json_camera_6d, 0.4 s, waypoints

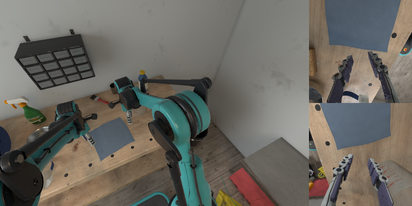R -146 89 835, 0 68 74, -13 -73 67, 43. L -357 202 763, 0 68 74, 82 43 -39, 43. Camera 786, 0 -68 -74
{"right": {"position": [-0.146, 0.089, 0.835], "rotation": [-0.992, 0.093, -0.088, -0.128, -0.731, 0.670], "gripper": 0.043}, "left": {"position": [-0.357, 0.202, 0.763], "rotation": [0.579, -0.599, 0.553, 0.815, 0.427, -0.391], "gripper": 0.043}}

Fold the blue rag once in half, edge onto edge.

{"right": {"position": [-0.186, 0.140, 0.880], "rotation": [-0.841, 0.397, -0.368, -0.541, -0.620, 0.568], "gripper": 0.043}, "left": {"position": [-0.346, 0.224, 0.809], "rotation": [0.812, -0.429, 0.396, 0.584, 0.596, -0.551], "gripper": 0.043}}
